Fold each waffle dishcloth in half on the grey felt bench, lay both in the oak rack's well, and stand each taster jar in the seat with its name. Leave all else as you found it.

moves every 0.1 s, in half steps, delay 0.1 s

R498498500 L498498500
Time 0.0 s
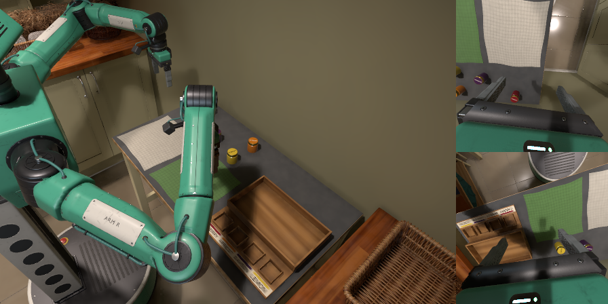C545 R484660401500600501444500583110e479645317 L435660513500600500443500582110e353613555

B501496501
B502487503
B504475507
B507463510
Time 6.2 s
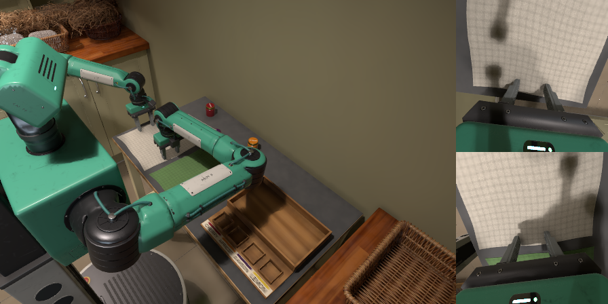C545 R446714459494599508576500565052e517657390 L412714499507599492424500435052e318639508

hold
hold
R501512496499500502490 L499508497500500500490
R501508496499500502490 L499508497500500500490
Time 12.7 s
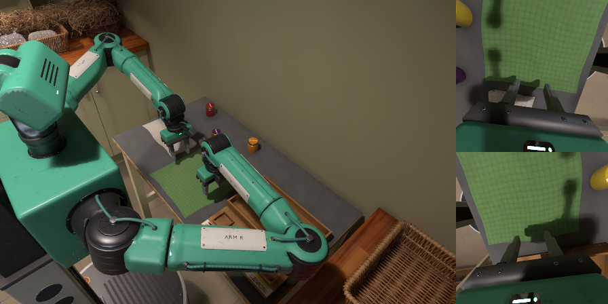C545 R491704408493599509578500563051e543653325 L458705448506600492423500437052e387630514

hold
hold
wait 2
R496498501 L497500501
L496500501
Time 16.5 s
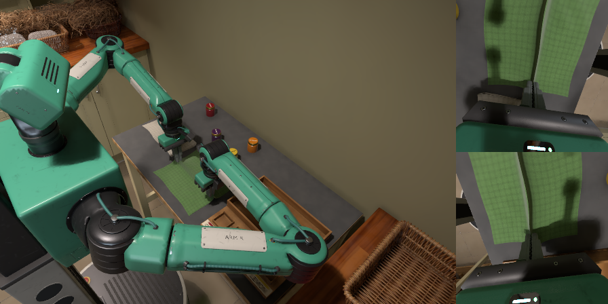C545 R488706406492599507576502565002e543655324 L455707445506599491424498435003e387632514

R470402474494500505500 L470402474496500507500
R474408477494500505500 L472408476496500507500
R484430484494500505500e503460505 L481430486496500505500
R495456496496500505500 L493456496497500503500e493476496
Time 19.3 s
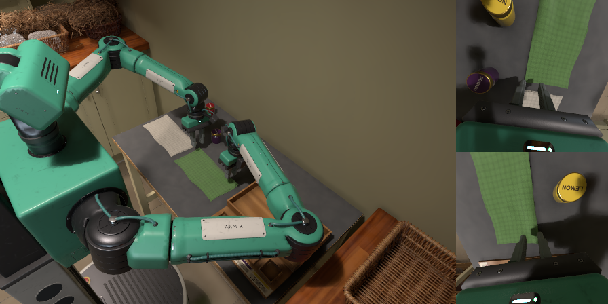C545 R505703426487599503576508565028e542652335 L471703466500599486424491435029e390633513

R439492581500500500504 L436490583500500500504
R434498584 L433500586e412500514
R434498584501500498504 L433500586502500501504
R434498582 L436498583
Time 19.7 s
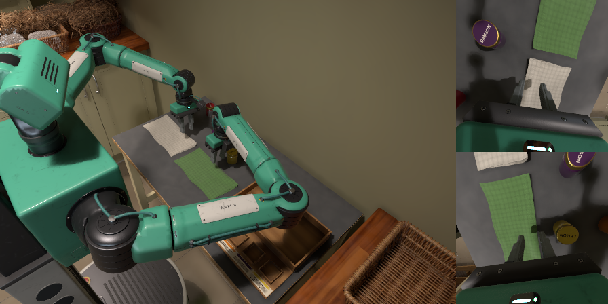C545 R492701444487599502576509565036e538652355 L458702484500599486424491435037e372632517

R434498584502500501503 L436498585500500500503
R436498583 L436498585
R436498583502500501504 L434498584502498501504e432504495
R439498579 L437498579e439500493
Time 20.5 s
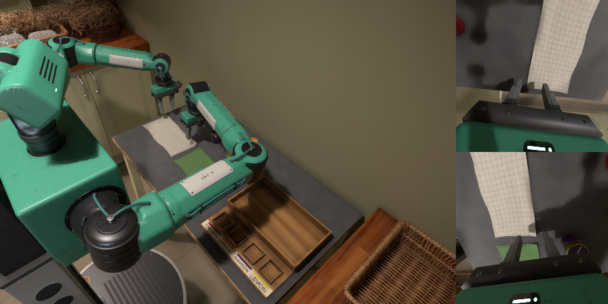C545 R467703476487599502576509565043e517652391 L434704517501599486425491435044e342635516

R501506498 L498504499
hold
hold
hold
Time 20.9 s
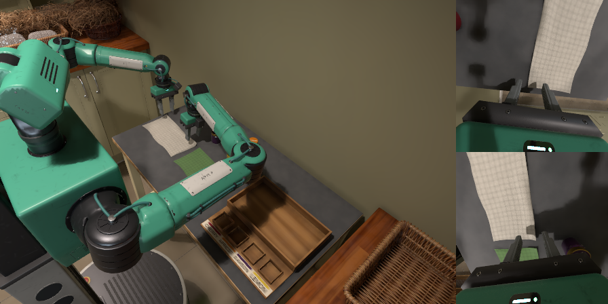C545 R467705477487599502576509565043e516653392 L433706518500599487425492435044e341636516

hold
R501498496 L501496496
R502498494 L502496494
hold
hold
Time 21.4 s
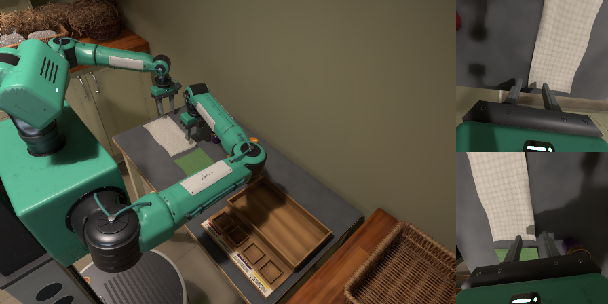C545 R467705477487599502576509565043e516653392 L433705518500599487425492435044e342636516

hold
R499518504500502500500 L501520496500504500500
R500538508500504500500 L504540495500506500500
R501544504 L503544497
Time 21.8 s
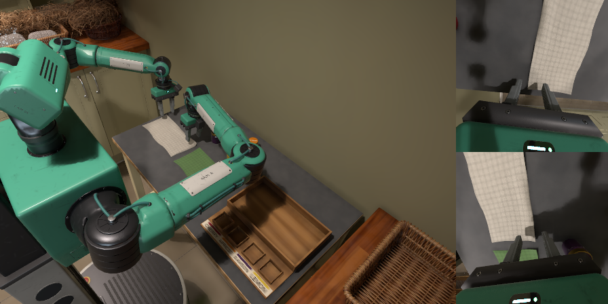C545 R467708478487599502576509564043e516654392 L433709517500599487423491436044e342636516

R500534500 L501534498500502500500
R499518497 L499518496
L499506496
hold
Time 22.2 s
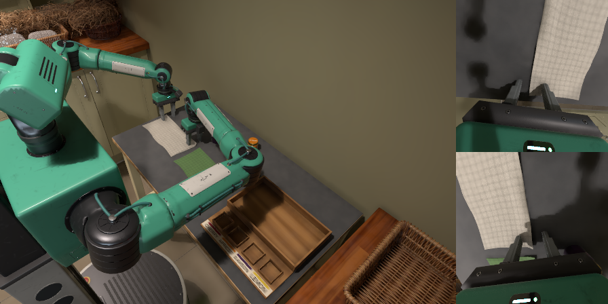C545 R467713478487599503577508563043e515657392 L434714518500599487423492437044e343639516

hold
R492504491497500501497 L494504492497500501497
R485502487497500501490 L488502486497500501490
R481502481499500502500 L481502481
R477502480499500502488 L479502479499500502488
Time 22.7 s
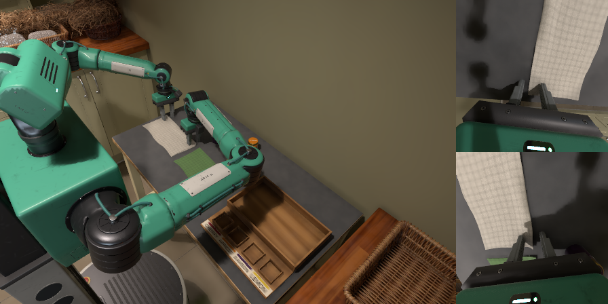C545 R467713478488599503577508563034e515657392 L433714517501599487423492437034e342639516

R479502481 L479504481
R484500484499500502490 L484502484497500501490
R487500488499500502489 L485502487
R490500491499500502494 L488502490499500502494
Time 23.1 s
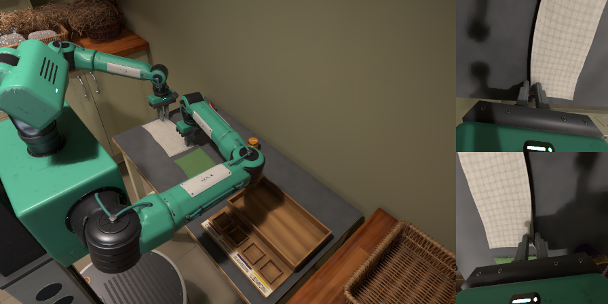C545 R463713475487599503577508563013e515658392 L430714514501599487423492437013e339639515

R490500491499500502494 L490500491499500502494
R492500491 L488502490
hold
L495502494
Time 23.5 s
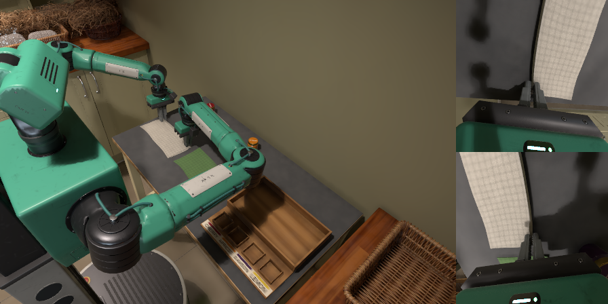C545 R461713473487599503577509563005e515658391 L428714513500599487423492437007e337639515

hold
hold
R499498496
hold
hold
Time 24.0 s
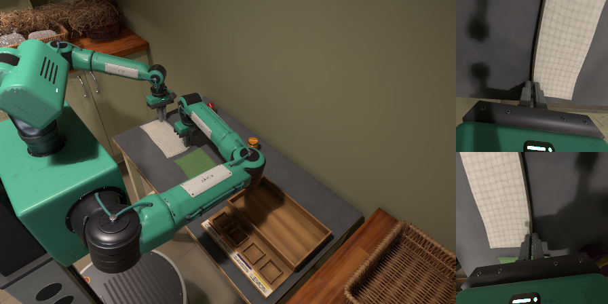C545 R461713473486599503577509563004e516658391 L428714513500599486423491437007e337639515

hold
R492474491 L490476491e492486498
R486448485 L482448484
R477422480501500498495 L477420480500500500495
R474408477 L474406475
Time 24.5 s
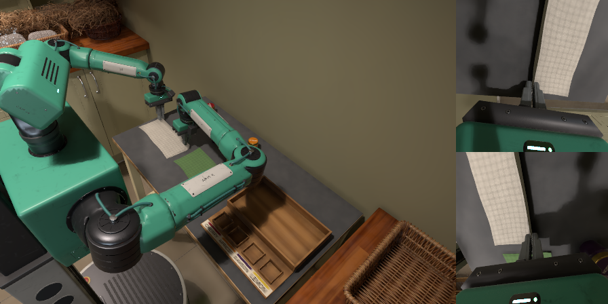C545 R459708472486599503577509563003e516656391 L426709511500599486423491437004e335637514

R473400473 L475400473
R481402467 L480402469
R502414453 L502412453e504470499
R526430437 L527428435
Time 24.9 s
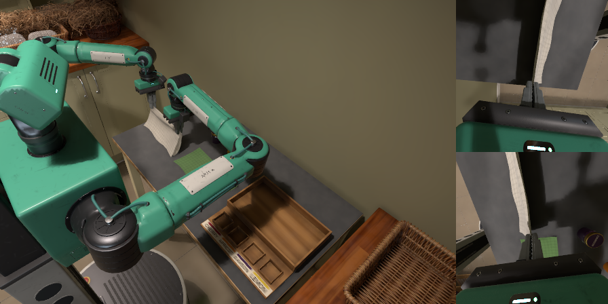C545 R454688466487599503577508563002e517645391 L421689506500599486423491437003e328633512

R551454426 L551452426
R563472421 L564470422
R567480420 L567480420500500500500
R564482422 L565480420e585470510
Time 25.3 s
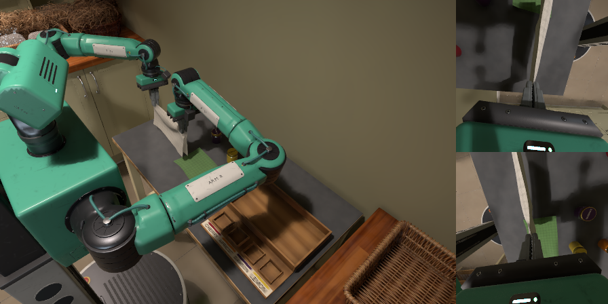C545 R463677452487599503577508563002e527640378 L430678491499599486423491437003e339627514

R565482420 L566482418e591468505
R568486419 L566484418e596474501
R570490417 L568488419e597478497
R568494419 L568492419e599478491
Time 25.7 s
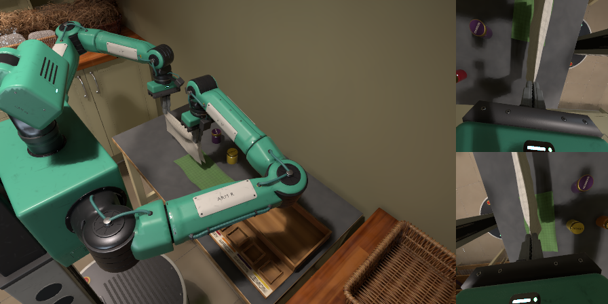C545 R478673435487599503577508563002e537640359 L445674474499599487423491437003e359620515

R568496419 L566496418e601480486
R566498418 L564498417
R565498420 L563498419
R567500420498498499500 L565498420498498499500
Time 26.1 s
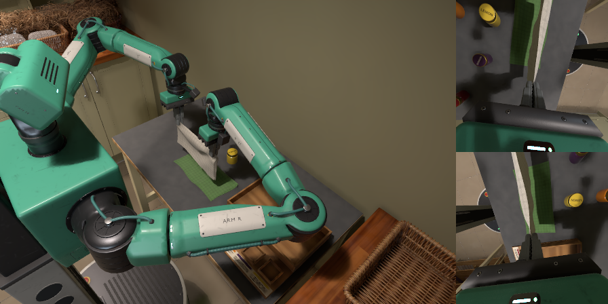C545 R493673418487599503577508563002e543641337 L459674457499599487423491437003e380616512

R568500419 L566500418e597486464
R568500419 L566500418501498498500e597488457
R565498420 L563500419e592492454
R564498422500498500500 L563500421e590496449
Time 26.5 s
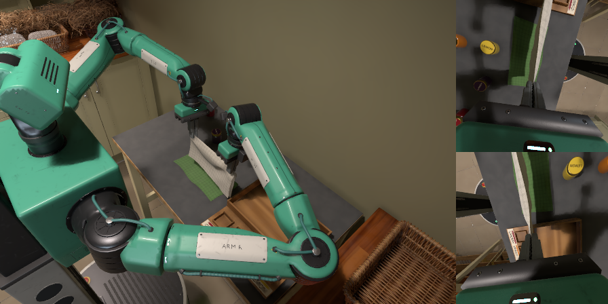C545 R508673400487599503577508564002e543643314 L474674440499599487424491436003e402613504

R564500422 L563498421e586498445
R564500422 L563498419e584500440
R564498422 L563500421498498499500e579502437
R564498422 L563500421
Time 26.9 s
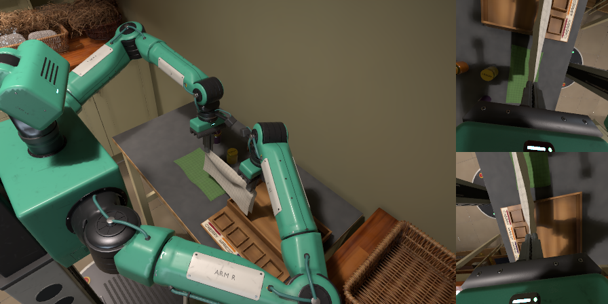C545 R522673383487599503576508564002e539643292 L488674422500599487424491436003e421612492

R564498422 L562498423
R564498424498498499500 L562498423501500498500
R564498424 L562498423
R561500425 L561500427
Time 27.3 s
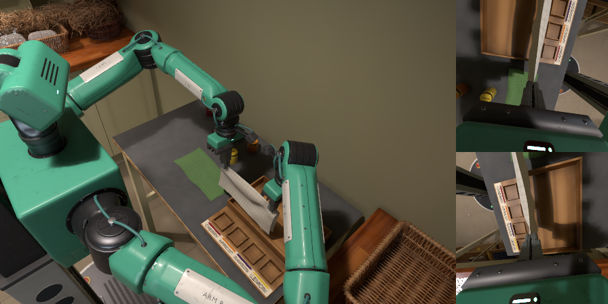C545 R537673366486599503576509565002e531643276 L503674405499599486424490435003e436612477

R550498440 L548500440501498498500
R534498458 L534498458
R515496478 L517498480
R502496494
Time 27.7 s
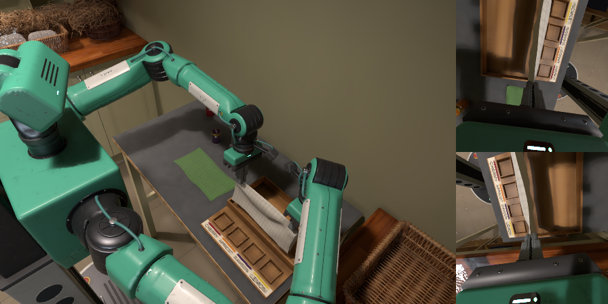C545 R549674352486599502575509565002e526643267 L514674391500599487425491435003e446614462

hold
R497498501
hold
hold
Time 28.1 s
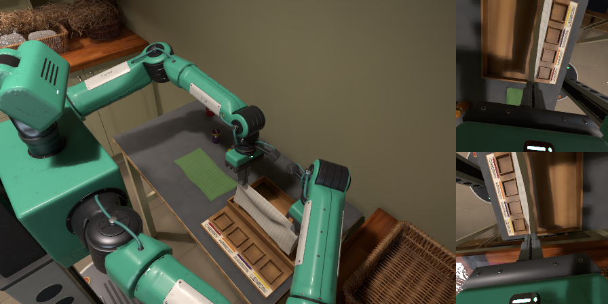C545 R549673352487599502575509565002e525643266 L515674391500599487425491435003e447614462

R496498501 L496498501
R495496503 L492498504
R495496503
hold
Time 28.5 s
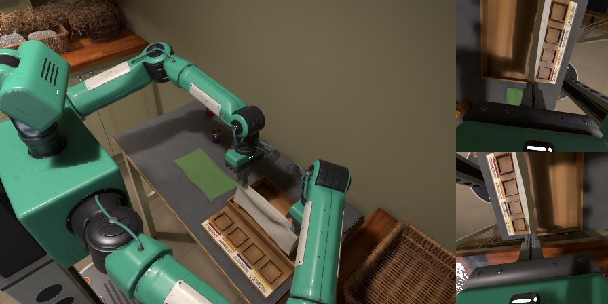C545 R549674352487599502575509565002e526643266 L514674391500599487425491435003e447614462

hold
L498498499
hold
hold
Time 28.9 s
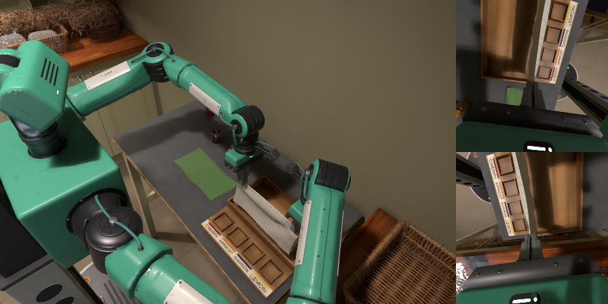C545 R549673352487599502575509565002e526643266 L514674391500599487425491435003e446614462

hold
R493522496 L495520496
R491548495 L495546496
R503562503 L505562504
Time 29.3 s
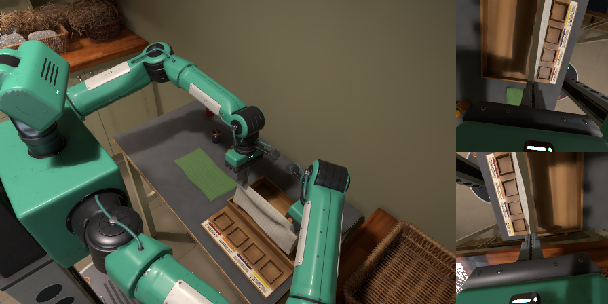C545 R549675352487599502575509565002e525643265 L514676391500599487425491435003e447615462

R518566516e509506511 L518566516
R532570531 L534568532
R544568541 L544568541
R547570544 L549570545
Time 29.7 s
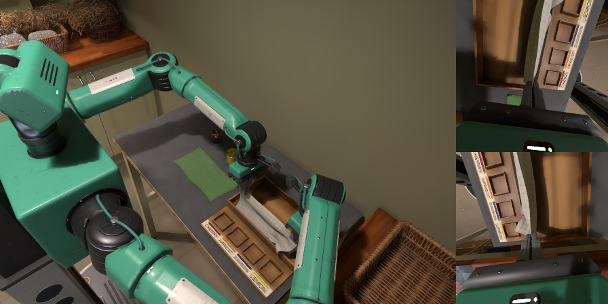C545 R553690355486599502575509565002e526645268 L519690394500599487425491435003e449623462

R549568545 L549568545
R549562545 L549562545
R548552542 L547550544
R540534538 L540534538
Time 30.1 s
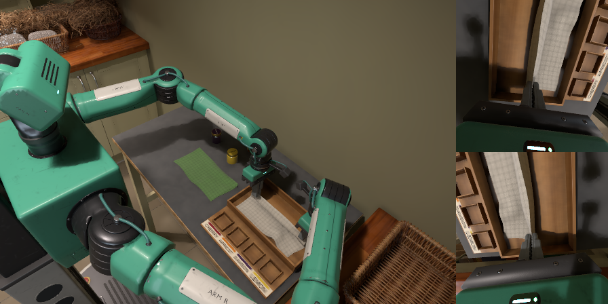C545 R564705365486599502575510565002e533650279 L530705404499599486425491435003e452635459

R532518531 L530520530
R517506518 L515508517
R505500506
hold
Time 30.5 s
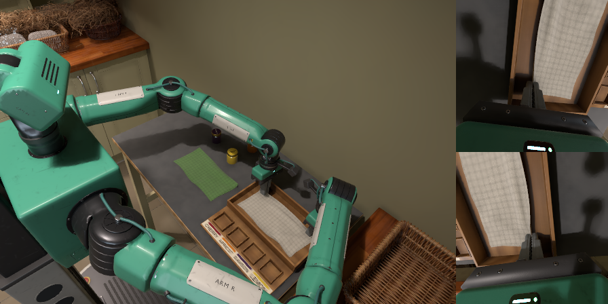C545 R571710371486599502575509565002e536653287 L537711410499599486425490435003e453640456

hold
hold
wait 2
R499498502
hold
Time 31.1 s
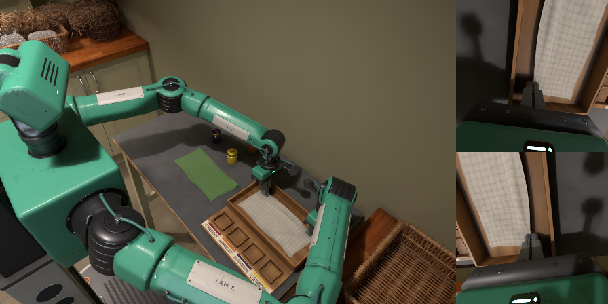C545 R571710371487599502575509565002e536653287 L537711410500599486425491435003e454640456

hold
R497498501
hold
R497498501500500500520 L497498501501500498519
hold
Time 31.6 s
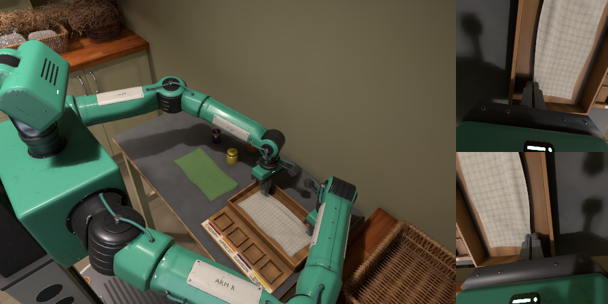C545 R571710371487599502575509565004e536653287 L537711410500599486425491435004e454640456

hold
hold
R496496499
hold
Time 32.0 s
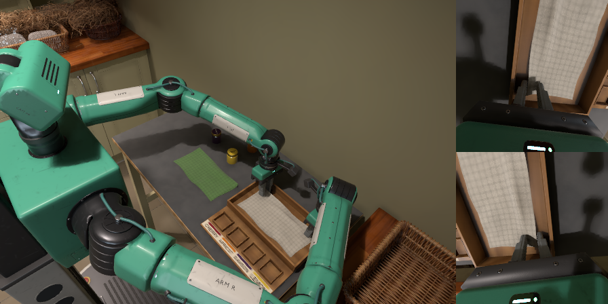C545 R571711371486599502575509565022e536653287 L537711410500599487425492435022e453640456

hold
hold
R498482499 L498484499
R498456499 L498458499
R492432506 L492434506500500500504
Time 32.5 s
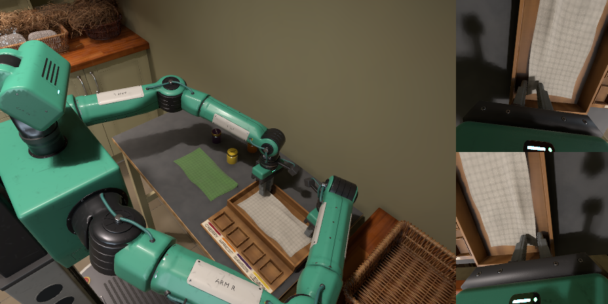C545 R571707371486599502575509565022e536652287 L537707410500599487425492435022e453638456

R481422515 L481424515
R463434532500500500503e509480518 L463436532e476458543
R440462552 L440462552e459462569
R423486564500500500504 L423486566499500502503
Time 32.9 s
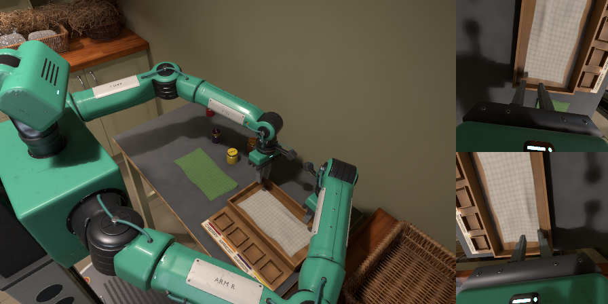C545 R566694376487599502576509565025e537649288 L532695415501599487425492435026e450630462

R416496568 L416496572
R418498568500500500503 L417498570500502500504
R418498568 L417500570
R415498570500500500503 L415500572499500502503
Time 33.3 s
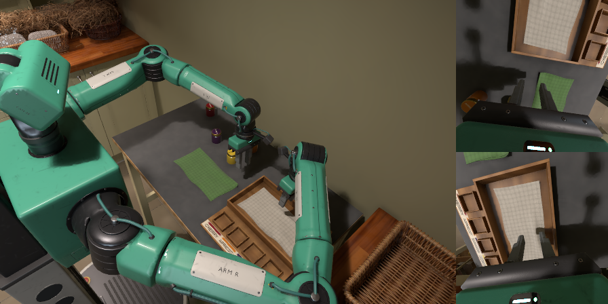C545 R549694391487599502576509565032e540650297 L515694430501599487424492435033e437625481

R415498570 L414498574
R416498568502500501503e511504566 L416498572499500502503
R418498568 L417500570
R418498568500500500504 L417500570500500500503e416496553
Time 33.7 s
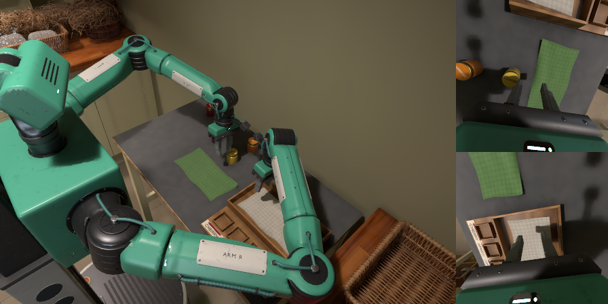C545 R531694406487599502576508565038e542651310 L497694445500599487425491435039e420624497

R418498568 L417498570e414496548
R423508564 L423508566e420502540
R433526554 L431528558
R453544538 L452544539
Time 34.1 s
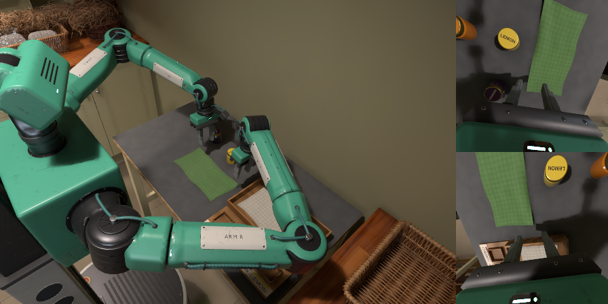C545 R514695420487599502576509565042e543653327 L480696460501599486424492435042e401623508

R476550517 L478550518
R492540504502500501505 L492542504499502502505
R499518497
R499502497500500500497 L499502497502500501497
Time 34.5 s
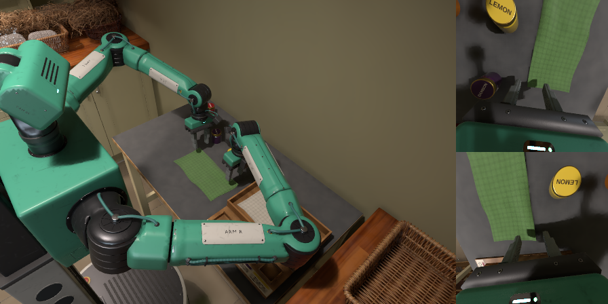C545 R510705424487599502576509565047e542658334 L476705464500599486424491436047e394628511

R497498497500500500500
R498498499 L498498499
hold
hold
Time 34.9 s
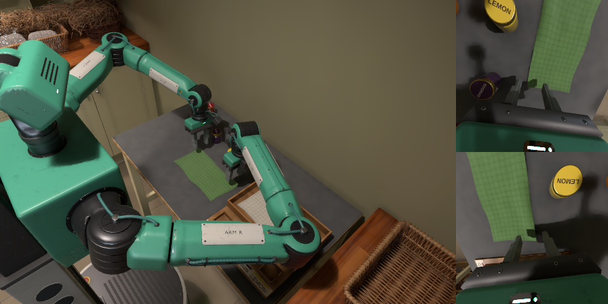C545 R510705424487599502576509565044e542658333 L476705464500599487424491435044e395628511

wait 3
R499498497
hold
R499498497
hold
hold
R499520502 L503520499
R503540505 L504542499
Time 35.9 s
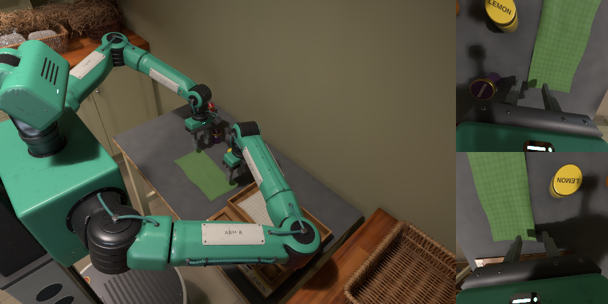C545 R510705424487599502576509565044e542658333 L476705464500599487424491435044e395628511

R503546503 L503548499
R499536502 L500536500
R496520499 L498518499
hold
